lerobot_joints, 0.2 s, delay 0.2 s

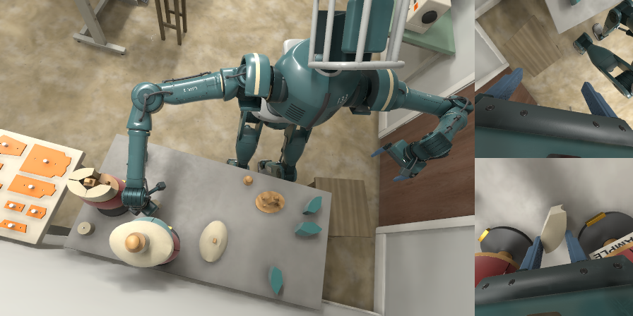R joints 86 80 -112 77 -85 65 35, 393 -571 827, 0 -1 -100, 63 78 0, 39. L joints 67 84 -47 138 104 -106 2, 280 310 1043, 0 0 -100, -80 -59 0, 106. Torso joints 397. Base. Camera 552 -374 1835, -34 15 -93, 3 99 15
{"right_j1.pos": 86.2, "right_j2.pos": 79.9, "right_j3.pos": -111.8, "right_j4.pos": 77.0, "right_j5.pos": -84.9, "right_j6.pos": 64.7, "right_j7.pos": 34.9, "right_grip.pos": 36, "left_j1.pos": 67.5, "left_j2.pos": 83.6, "left_j3.pos": -46.9, "left_j4.pos": 137.9, "left_j5.pos": 104.0, "left_j6.pos": -105.5, "left_j7.pos": 1.7, "left_grip.pos": 96, "t1.pos": 397.4, "forward.pos": 0.0, "left.pos": 0.0, "turn_left.pos": 0.0}

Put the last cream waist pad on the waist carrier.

{"right_j1.pos": 93.5, "right_j2.pos": 89.2, "right_j3.pos": -105.1, "right_j4.pos": 88.3, "right_j5.pos": -89.6, "right_j6.pos": 78.4, "right_j7.pos": 20.4, "right_grip.pos": 24, "left_j1.pos": 67.5, "left_j2.pos": 83.6, "left_j3.pos": -46.9, "left_j4.pos": 137.9, "left_j5.pos": 104.0, "left_j6.pos": -105.5, "left_j7.pos": 1.8, "left_grip.pos": 96, "t1.pos": 397.4, "forward.pos": 0.0, "left.pos": 0.0, "turn_left.pos": 0.0}
